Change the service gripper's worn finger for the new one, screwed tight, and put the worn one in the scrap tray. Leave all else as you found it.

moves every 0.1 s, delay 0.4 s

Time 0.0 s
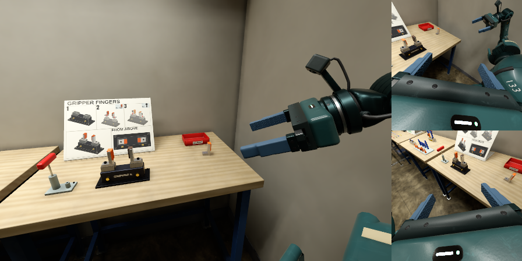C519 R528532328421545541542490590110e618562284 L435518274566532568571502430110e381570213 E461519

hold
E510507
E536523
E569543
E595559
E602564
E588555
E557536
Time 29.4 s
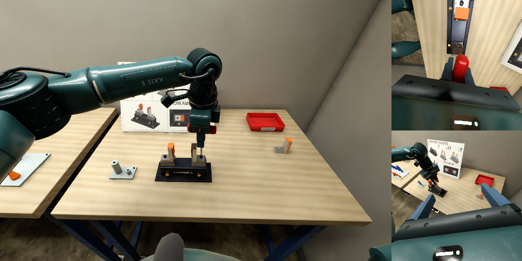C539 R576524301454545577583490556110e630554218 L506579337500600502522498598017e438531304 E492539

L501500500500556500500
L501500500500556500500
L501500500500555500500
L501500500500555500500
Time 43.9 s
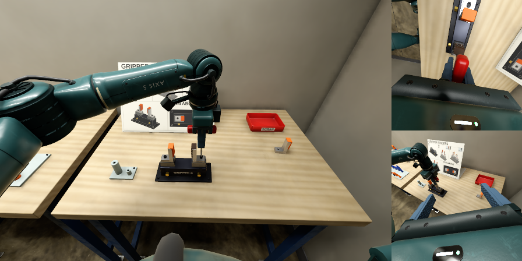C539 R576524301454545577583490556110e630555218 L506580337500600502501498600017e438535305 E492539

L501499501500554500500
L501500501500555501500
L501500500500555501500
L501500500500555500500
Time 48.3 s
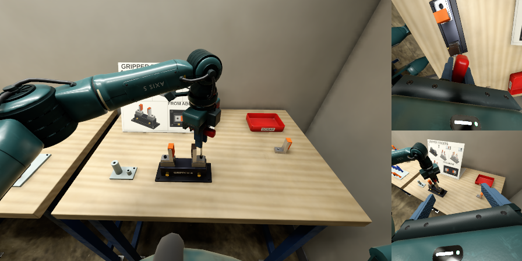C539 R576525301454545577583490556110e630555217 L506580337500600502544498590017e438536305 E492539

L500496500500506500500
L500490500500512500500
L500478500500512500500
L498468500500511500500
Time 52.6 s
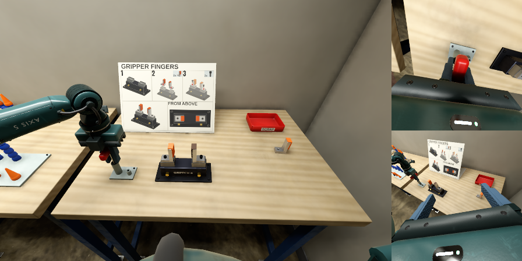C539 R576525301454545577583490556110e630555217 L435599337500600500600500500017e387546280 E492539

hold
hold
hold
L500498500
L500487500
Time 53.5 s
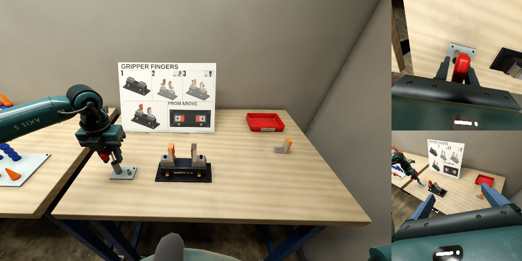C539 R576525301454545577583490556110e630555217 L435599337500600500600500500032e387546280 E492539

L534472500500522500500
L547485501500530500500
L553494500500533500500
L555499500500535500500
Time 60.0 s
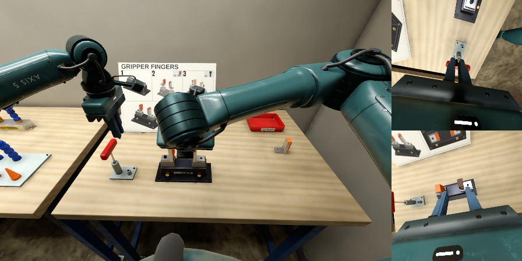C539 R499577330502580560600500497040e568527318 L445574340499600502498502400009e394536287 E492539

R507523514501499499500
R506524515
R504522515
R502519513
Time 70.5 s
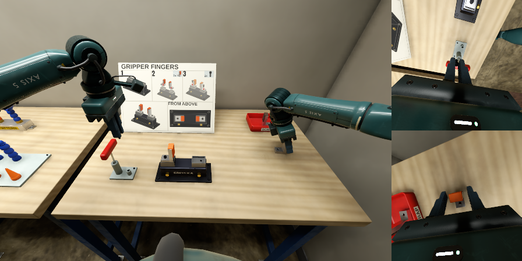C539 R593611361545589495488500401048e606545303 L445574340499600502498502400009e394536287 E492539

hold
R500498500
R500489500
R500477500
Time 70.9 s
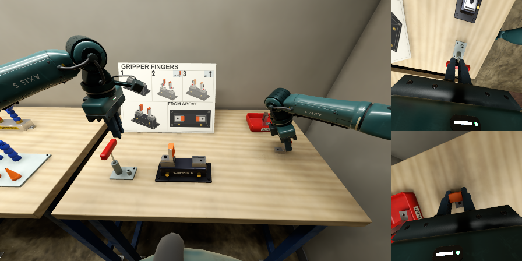C539 R593611361545589495488500401024e606545303 L445574340499600502498502400009e394536287 E492539

R500464500
R499457500499499500500
R494453499499493500500
R487455498500485500500
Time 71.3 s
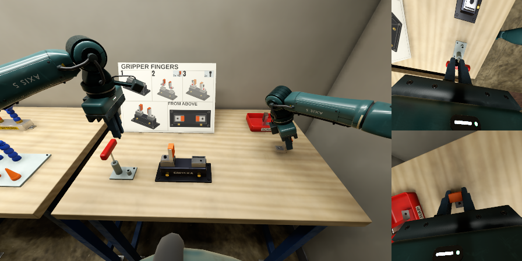C539 R593608361545589495488500401024e606544303 L445575340499600502498502400009e394536287 E492539

R479469496500477500500
R473485495500471500500e505489494
R470496495500468500500e505495495
R469499495500468500500e504498496
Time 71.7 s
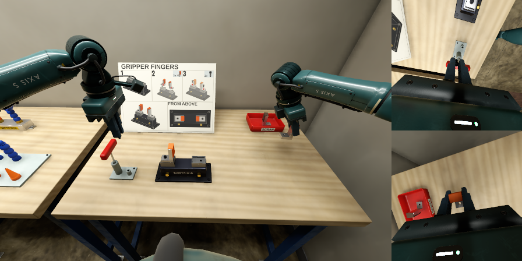C539 R591589361545589498496500400024e608538301 L445575340499600502498502400009e394536287 E492539

R469500495500468500500
R468500495500468501500
R468499495500468501500
R468500494500468500500
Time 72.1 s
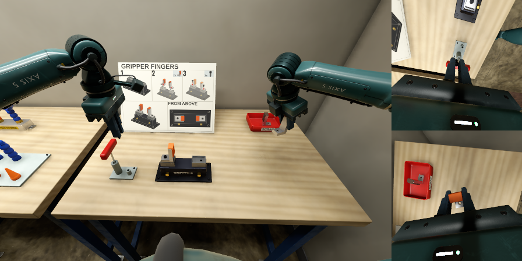C539 R579583359542589517538500408024e610534299 L445574340500600502498502400009e394536287 E492539

R467500494500467500500
R467500494500468501500
R467500493500468501500e502499498
R467500492500467500500e502497498
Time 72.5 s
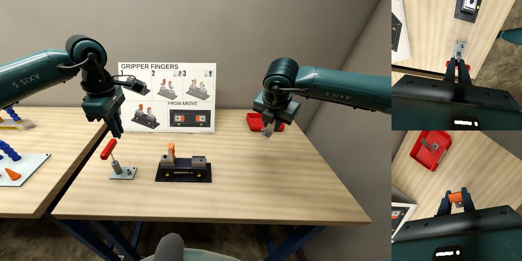C539 R565583357529589534577500436024e611533298 L445574340499600502498502400009e394536287 E492539

R466499491500467500500
R466499491500467500500
R465499491500467500500
R466500490500467500500
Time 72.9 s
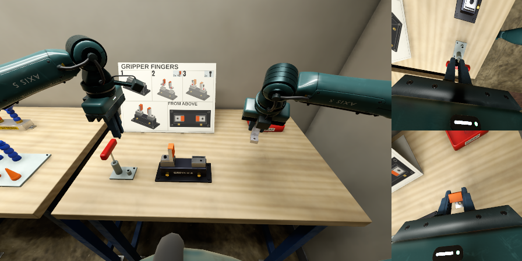C539 R551583354509590544598500480024e612534297 L445574340499600502498502400009e394536287 E492539

R466500490500467500500
R467500489500467500500
R467499489500467500500e491499508
R467499489500467500500e488498510
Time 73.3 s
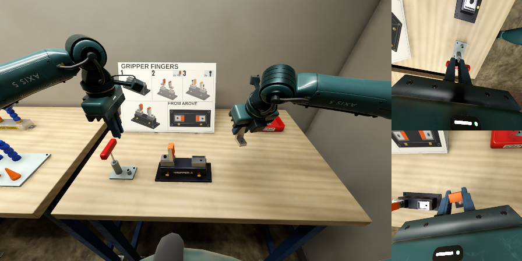C539 R536583350488590543596499529024e611534298 L445574340499600502498502400009e394536287 E492539

R466500488500467500500
R467500488500467500500
R468501487500467500500
R469502488500467500500
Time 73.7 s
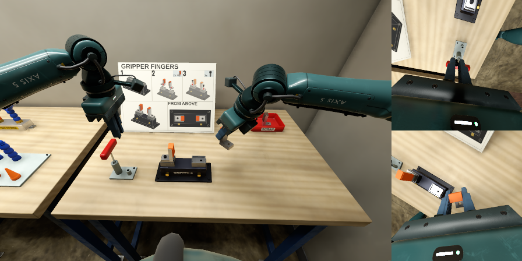C539 R521583345470590531571499571024e608535301 L445574340499600502498502400009e394536287 E492539

R474508489500471500500
R480513492500478500500
R489516495500488500500
R496516498
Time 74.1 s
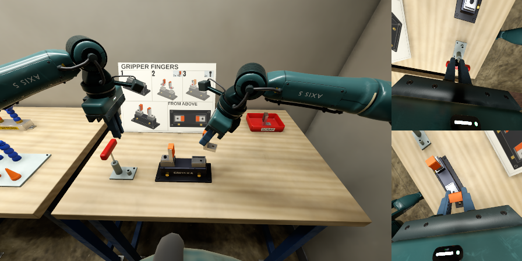C539 R507584340459590513528499596024e601536307 L445575340499600502498502400009e394536287 E492539

R500510500
hold
hold
R500504499500500501500
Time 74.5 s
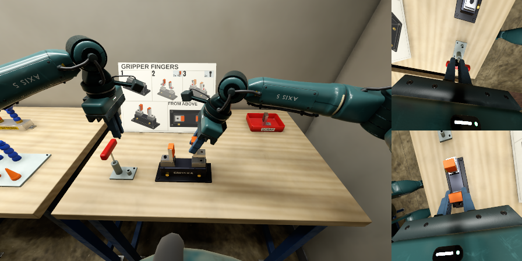C539 R500589337457590501502500600024e593540311 L445575340499600502498502400009e394536287 E492539

R500507498
R500506498
R500503500
R500503500
R500504500
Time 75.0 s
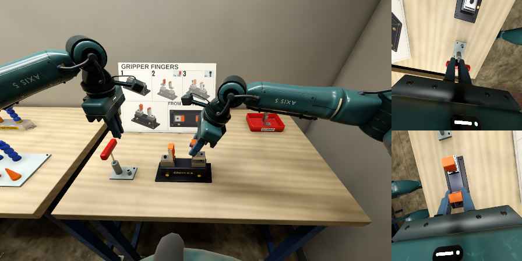C539 R500592337457590501502499600024e594541311 L445574340499600502498502400009e394536287 E492539

R500504500
R500504500
hold
R500501500
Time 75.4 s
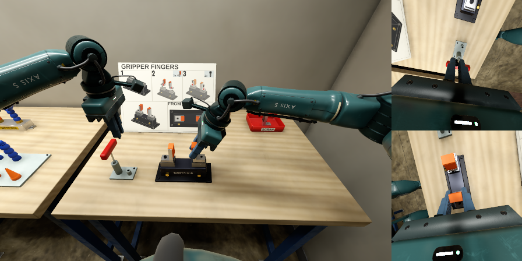C539 R500594337456590501502499600024e594542311 L445574340499600502498502400009e394536287 E492539

hold
hold
R500501500500500500514
hold
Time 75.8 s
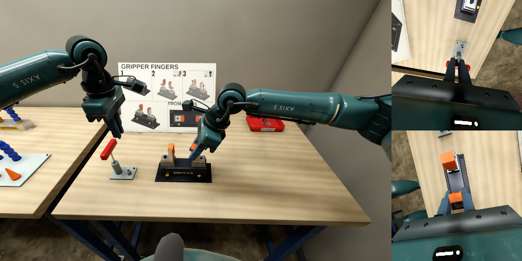C539 R500595337456590501502499600024e594543311 L445574340499600502498502400009e394536287 E492539

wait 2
R503493500e503493499
R508482500
R516471501500501500500
R523464502500504501500
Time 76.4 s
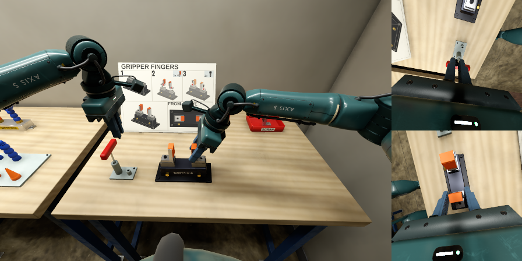C539 R500595337456590501502499600038e594543311 L445575340499600502498502400009e394536287 E492539

R530469505501510501500 L507500500
R536480511501519501500 L519500499
R539492515501525501500 L532499498
R539497517501527502500 L541499498
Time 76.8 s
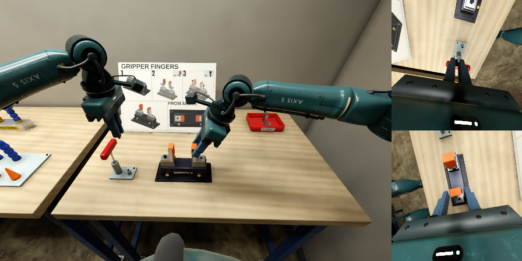C539 R504588337456590502503499600038e597539309 L445574340499600502498502400009e394536287 E492539

R538500517501526502500 L546499497
R537500517501526501500 L549500497
R538500516501527501500e517496480 L552500497
R539500516501527502500 L552499497
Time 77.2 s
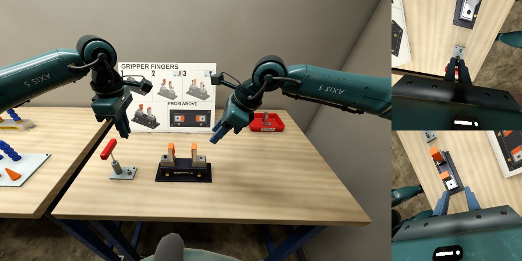C539 R520579342457589517533498594038e611536298 L455574340499600502498502400009e401536292 E492539

R539500516501526502500 L551499497
R539500515501526502500 L551499498
R537500514501526501500 L549500498
R535499513501524501500 L546502497
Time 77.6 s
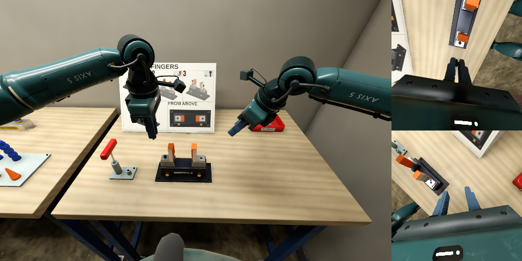C539 R534579348464587532563498578038e617536291 L474574339499600501498501400009e412535298 E492539

R530499512501520501500 L536510498
R525500510501517501500 L521521499
R517500506501512500500 L509528500
R508500503 L503528499
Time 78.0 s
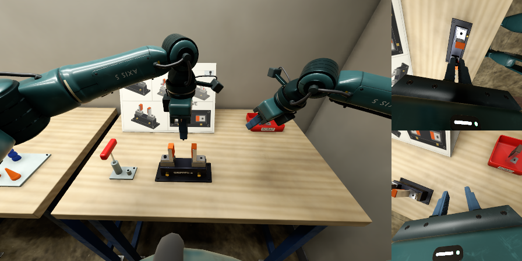C539 R551579354476586545588499548038e623537284 L496574338499600501498501400009e430533304 E492539

R502500500500501500500 L500524499
L499520500
L500513500
L500506500
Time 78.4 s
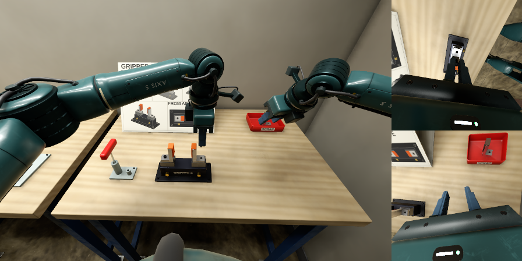C539 R562578358487585551597500524038e625537281 L507582337499600501498501400009e439537305 E492539

hold
hold
L500503500
L500506500
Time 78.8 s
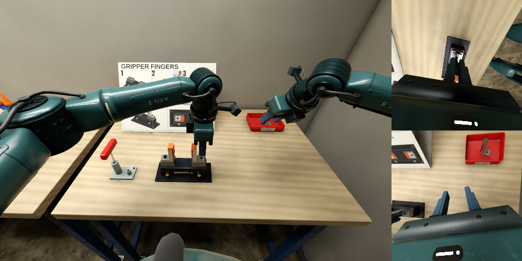C539 R562578358488585552597500523038e625537281 L507590337500600501498501400009e439541305 E492539

L500507500
L500507500
L500508500
L500509500
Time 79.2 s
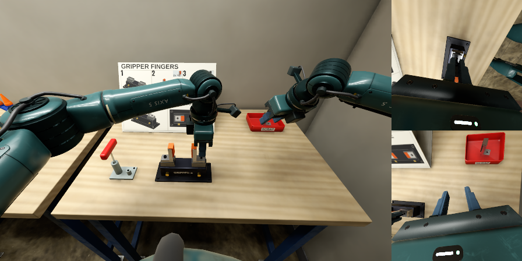C539 R562578358488585552597500523038e625537281 L507591337500600501498501400009e439542305 E492539

L500506500
hold
hold
L500501499500500500525
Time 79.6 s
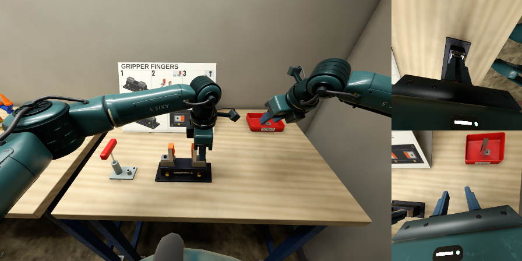C539 R562578358488585551597500523038e625537281 L507595337500600501498501400009e438543305 E492539

hold
hold
hold
hold
hold
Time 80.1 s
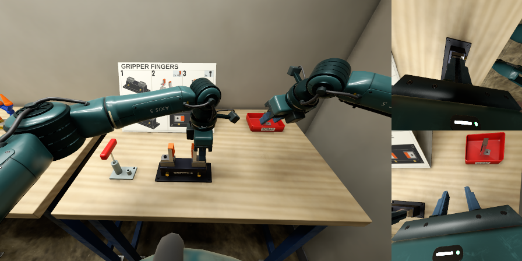C539 R562578358488585552597500523038e625537281 L507596337500600502498502400009e438544305 E492539

L500493501
L500481501
L500469500
L499460500
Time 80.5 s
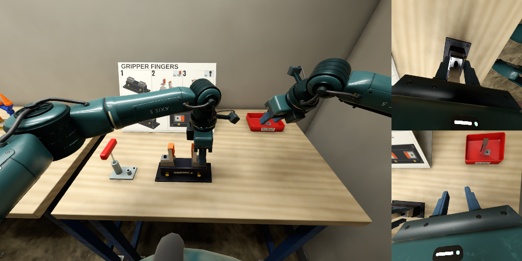C539 R562578358488585551597500523038e625537281 L507596337500600502498502400034e438544305 E492539

L489461501500493500500
L471472500499481500500
L456485500499472500500
L449495500500468500500
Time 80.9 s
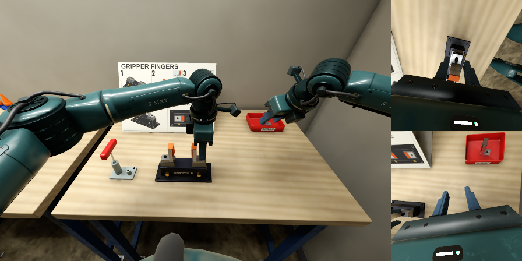C539 R562578358488585551597500523038e625537281 L507588337500600502498502400034e438540305 E492539

L448500500500467500500
L448502500499466500500
L448502500499467500500
L448502500499467501500
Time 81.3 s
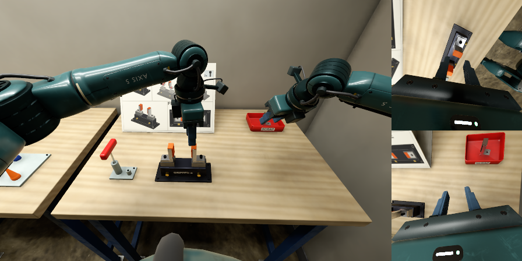C539 R562578358488585552597500523038e625537281 L496576337500600501522501402034e429534303 E492539

L449502500499467501500
L451502500499469500500
L454501500500471500500
L458501500500473500500
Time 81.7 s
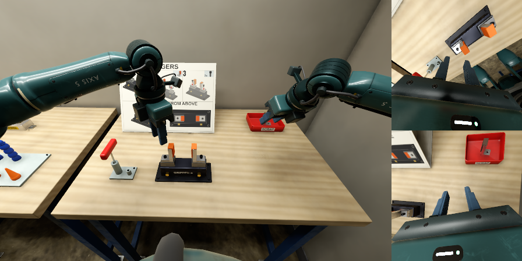C539 R562578358488585551597500523038e625537281 L473576337500600501566501425034e410535297 E492539

L463501500499476501500
L467502500499479501500
L475505500500484500500
L483510500500490500500e492501492
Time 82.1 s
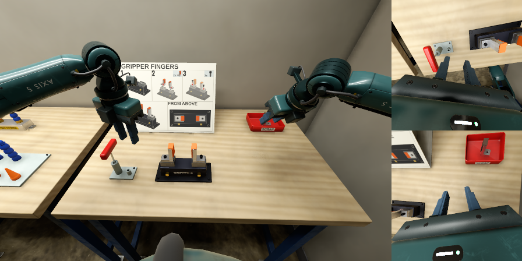C539 R562578358488585551597500523038e625537281 L451577337500600501593500464034e396536288 E492539

L492510500500495500500
L497506500
hold
L500500500
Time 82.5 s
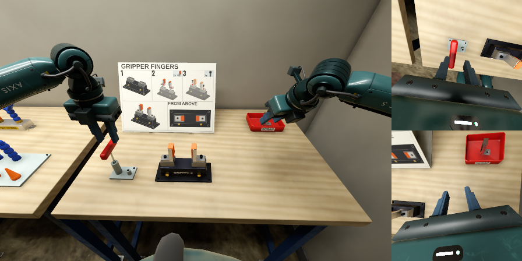C539 R562578358488585551597500523038e625537281 L437578337500600500600500495034e388537282 E492539

hold
L500505501499500501503
L501514502497500501500
L501522502497500501500
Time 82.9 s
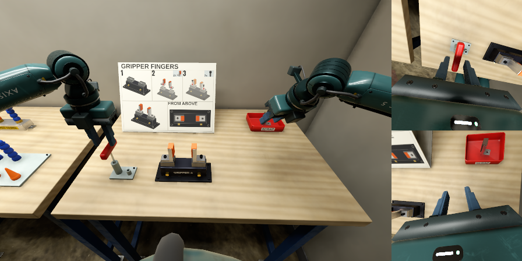C539 R562578358488585551597500523038e625537281 L435581337500600500600500500034e387538280 E492539

L500526501498499501500
L500525499
L500522499499500500500
L500519499
L500516499
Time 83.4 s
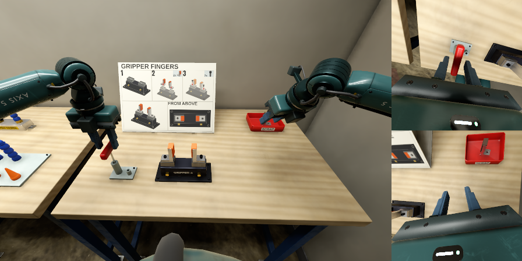C539 R562578358488585551597500523038e625537281 L435586338499600497600501500037e388540282 E492539

L500511499
hold
hold
hold
